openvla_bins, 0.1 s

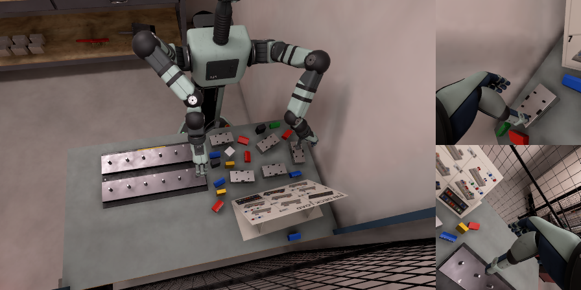R -63 68 1011, -8 41 91, 19 90 -39, 81, tips 13 -10 103, 18 89 104, 3 90 105, -11 90 102. L 429 -2 1256, -8 42 91, -100 1 -10, 70, tips 13 2 105, 18 -81 106, 3 -80 105, -10 -81 102. Base. Camera 2129, 8 -41 -91

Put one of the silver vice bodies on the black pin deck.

128 128 128 128 128 128 255 128 128 128 128 128 128 128 128 128 128 128 128 128 133 140 128 126 126 220 128 128 128 128 128 128 128 128 128 128 128 128 128 128 128
